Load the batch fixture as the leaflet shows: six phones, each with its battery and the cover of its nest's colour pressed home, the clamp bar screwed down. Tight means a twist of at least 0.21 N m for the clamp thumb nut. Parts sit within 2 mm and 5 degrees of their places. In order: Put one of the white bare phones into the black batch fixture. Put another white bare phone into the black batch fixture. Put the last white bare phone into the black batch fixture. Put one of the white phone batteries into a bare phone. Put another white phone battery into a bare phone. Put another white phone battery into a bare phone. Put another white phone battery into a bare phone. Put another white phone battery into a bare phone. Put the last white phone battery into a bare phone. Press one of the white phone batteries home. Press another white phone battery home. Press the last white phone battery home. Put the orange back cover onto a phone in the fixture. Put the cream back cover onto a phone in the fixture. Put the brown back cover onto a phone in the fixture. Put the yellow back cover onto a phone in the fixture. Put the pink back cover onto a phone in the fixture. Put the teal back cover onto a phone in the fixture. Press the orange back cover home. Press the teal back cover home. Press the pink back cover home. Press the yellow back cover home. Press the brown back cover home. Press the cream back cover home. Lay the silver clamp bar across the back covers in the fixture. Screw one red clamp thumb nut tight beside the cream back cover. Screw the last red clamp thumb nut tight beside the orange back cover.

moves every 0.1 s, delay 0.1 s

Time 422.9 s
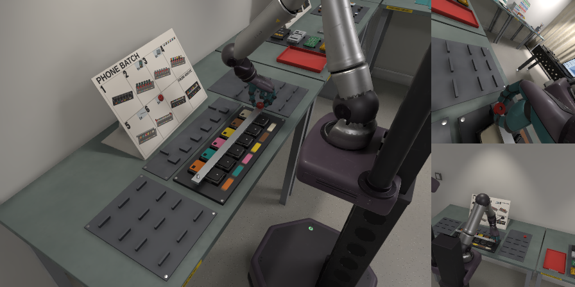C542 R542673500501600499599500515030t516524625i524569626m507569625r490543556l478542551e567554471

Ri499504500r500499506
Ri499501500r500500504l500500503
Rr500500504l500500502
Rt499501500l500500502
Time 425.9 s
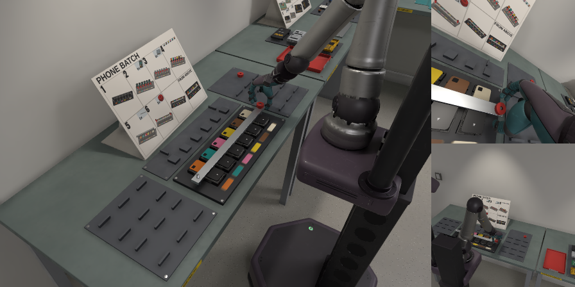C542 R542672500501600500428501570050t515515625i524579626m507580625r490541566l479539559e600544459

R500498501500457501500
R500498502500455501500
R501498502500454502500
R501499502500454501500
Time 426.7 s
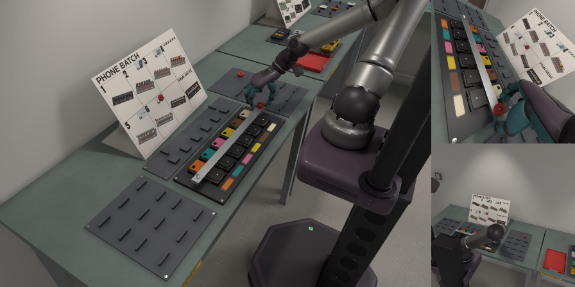C542 R542672500500600501402500478050t515515625i524579626m507580625r490541566l479539559e636570485

R501500500500455500500
R500500499499455500500
R500500499499455500500
R500500499500454499500
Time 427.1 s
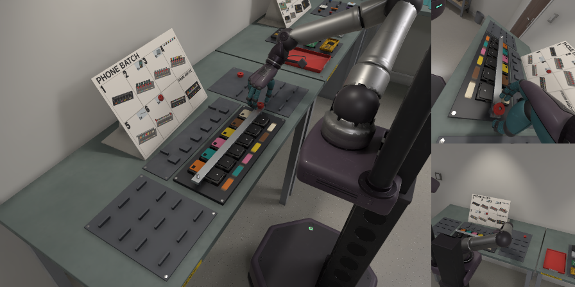C542 R542672501499600501426500432050t515515625i524579626m507580625r490541566l479539559e636583496

R500499499500454499500
R500499499500454499500
R500499499500454499500
R500500498500454499500
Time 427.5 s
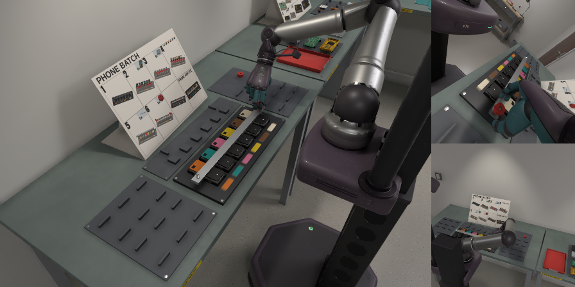C542 R542672501499600500470500405050t515515625i524579626m507580625r490541566l479539559e627590506

R500500498500454500500
R499499498500454500500
R500499499500455500500e465508511
R500499499501455499500
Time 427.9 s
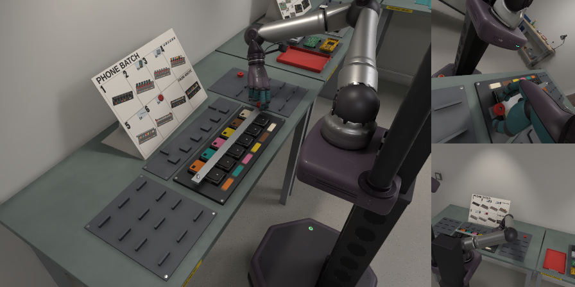C542 R542672500499600499522500402050t515515625i524579626m507580625r490541566l479539559e615594511

R501499499501454499500
R500500498501454499500t500501500i500499500m500498500
R500501498500457500500t500505500i500495500m500495500e475503504
R500501499500462500500m500495500
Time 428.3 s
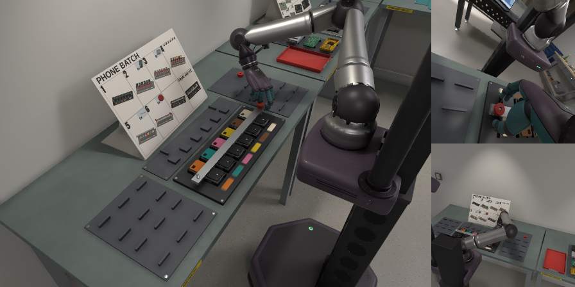C542 R542672500499600499568500427050t515515625i524579626m507580625r490541566l479539559e604595513

R500501499500470500500t500501500i500499500m500499500
R501501499500477499500t501508499i500496499m500496499r500500499
R500501499501485500500t500501500i500499500m500499500r500500501
Rt501507499i500495499m500496499r500500499l500501499
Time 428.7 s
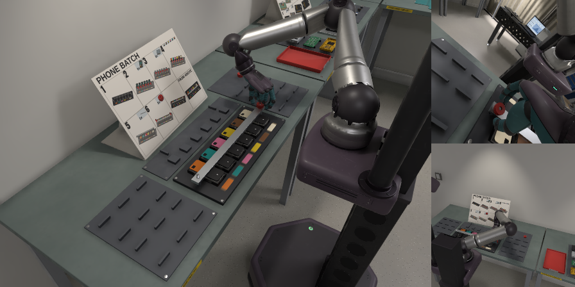C542 R542673500500600499590500457040t515520624i524575625m506575625r490541565l479539559e599596514

R501500500500496500500t500498500i500500501m500500501r500500501l500500501
R501499500500499500500l500500501
Ri500502500m500501500
hold
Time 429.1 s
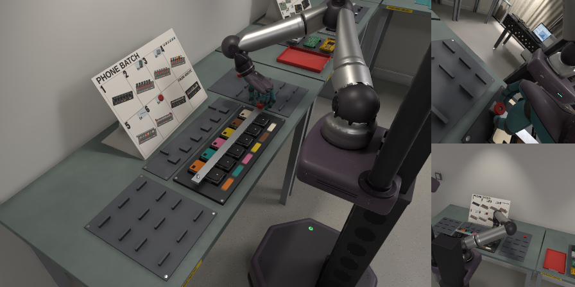C542 R542673500500600499593500464036t515522624i524573626m507573626r490541566l478539560e598595514

hold
hold
Rt500505500i500496500m500496500
hold
Ri500496500m500496500
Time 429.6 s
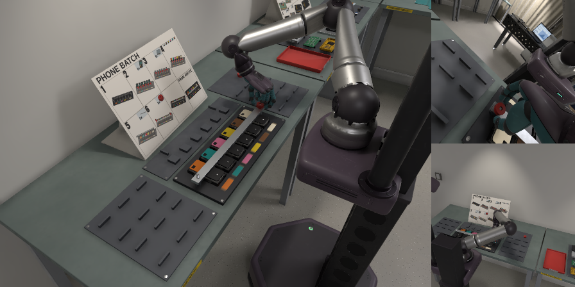C542 R542673500500600499593500464034t515523624i524572625m506571625r490541566l478539560e598595514

Rt500504500i500496500m500495500
Ri500496500
Rt500503500i500496500m500495500
Rt500499500i500496500m500495500
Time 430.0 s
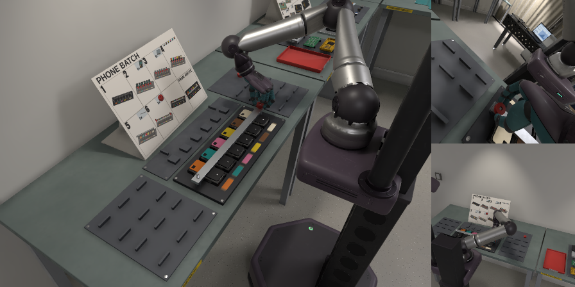C542 R542673500500600499593500464024t515527624i524566625m506566625r490541566l478539560e598595514

Ri500496500m499500500
Rt500502500i500499500m500499500
R500500499t501514496i499495498m500494497r500500498l501500498
Rt502523493i498490497m500489496r500500497
Rl501500497
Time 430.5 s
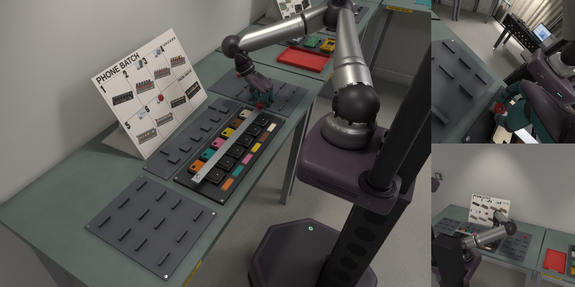C542 R542673500500600499593500464021t516528624i524564625m506564625r490541565l479539559e598595514

Ri499489497m499489496r500500497l501500497
Rr500500497
Rr500500497l500500498
Rr500500497l500500498
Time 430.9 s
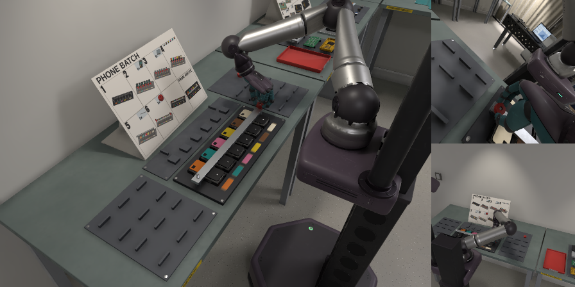C542 R542673500500600499593500464019t516529624i524563625m506563625r490540561l480539556e598595514

hold
R500500499m500491496r500501497l500501498
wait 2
R500500498500504500500r499501498l500501499
R500500499500508500500
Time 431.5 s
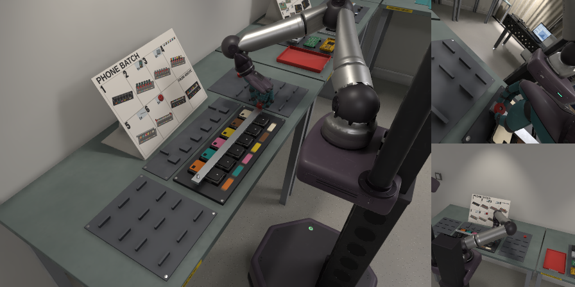C542 R542673500500600499593500464019t516529624i524563625m506563625r491541558l479540553e598595514

R500500499500514500500t502522493m500490496l500501499e506504501
R501500499500519500500t502525491i497488496m500488495r500501499l500501499
R501500498500524500500t502528490i497486495m499487494
R501501498500528500500t503529489m499486494
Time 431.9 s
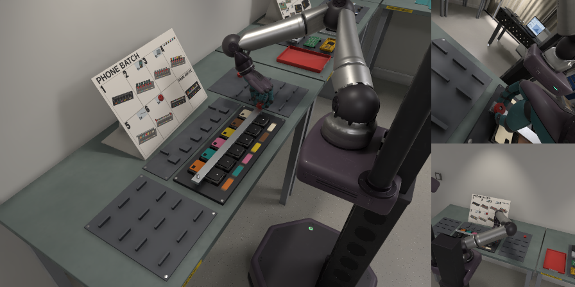C542 R542673500500600499588500453019t516529624i524563625m507563625r490542556l478541551e599596514

R500501498500531500500t502522493i498489497m499490496
R500501498500532500500t502523492i498489496m500490496e519502499
R500501498500532500500t502527490i498487495m500488495
R500501498500532500500t502529488i498486494m500487494
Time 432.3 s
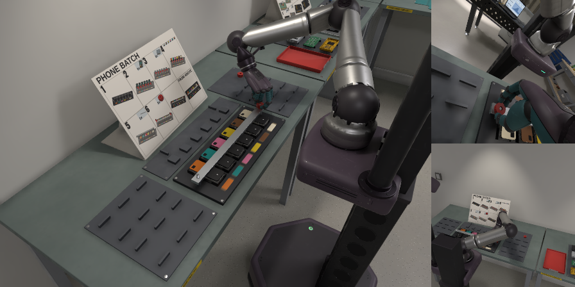C542 R542673500500600500568500427019t516529624i524563625m506563625r490543556l478542551e604596514

R500500498500532501500i498486495
R501500499500532501500
R501500498500532501500
R501500498500532500500e526498494
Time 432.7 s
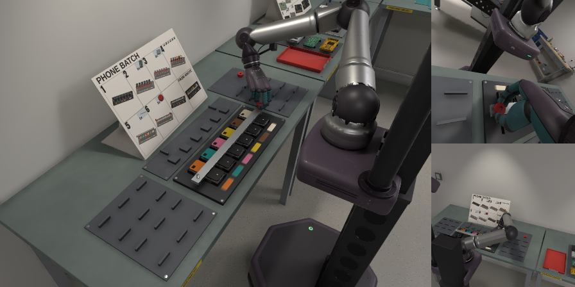C542 R542673500500600500537500407019t515529624i524563625m506563625r490543556l478542551e611595513

R500500498500532500500
R500499498500531500500
R500499498500531500500
R499500498500531500500
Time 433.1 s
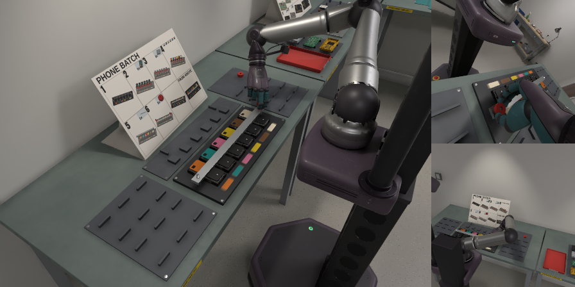C542 R542673500500600500502500400019t515529624i524563625m506563625r490543556l478542551e619594510

R500500498500532501500
R500500498500532501500t504530488
R500499498500532501500
R500499498500532500500
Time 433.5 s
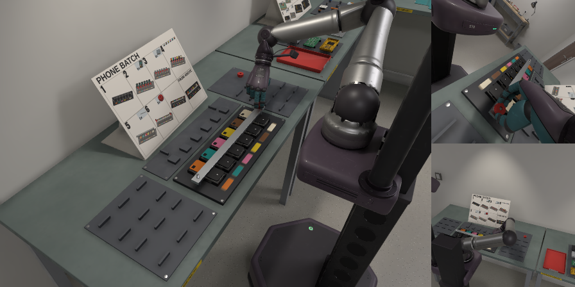C542 R542673500500600500467500406019t515529624i524563625m506563625r490543556l478542551e627591506

R500499498500532500500
R500499498500531500500
R500499498500531500500
R500499498500531500500
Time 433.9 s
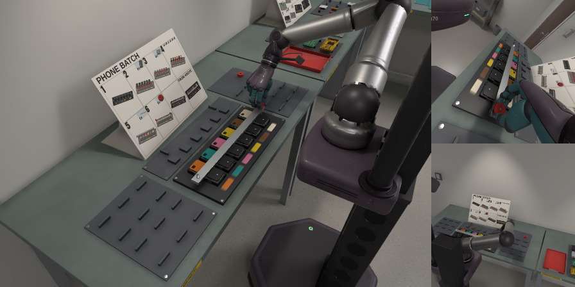C542 R542673500500600500435500424019t515529624i524562625m506563625r490543556l478542551e634585500

R500499498500532501500
R500499498501532501500
R500500498501532500500
R500500498500532500500
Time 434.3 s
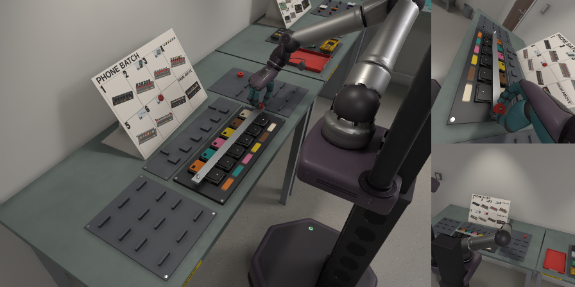C542 R542673500499600500413500451019t515529624i524562625m506563625r490543556l478542551e637578492

R500500498500531500500
R500500498500531500500
R500500499501531500500
R500500499501531500500t506530488
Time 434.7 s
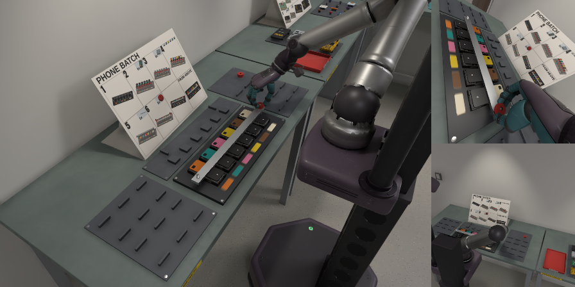C542 R542673500500600500401500485019t514529624i524562625m506563625r490543556l478542551e635569484

R500500498500529500500
R500500498500526500500
R500500498500521500500
R500500498500516500500
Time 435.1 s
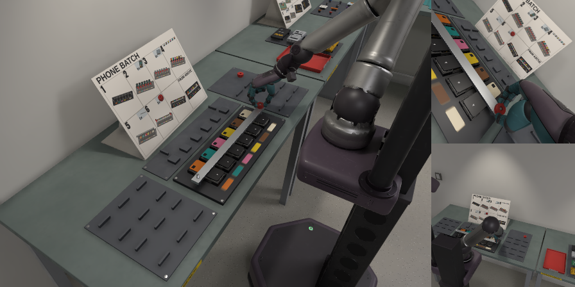C542 R542673500500600500402500519019t515529624i524562625m506563625r490543556l478542551e627558477

hold
hold
R499500498501501499500
hold
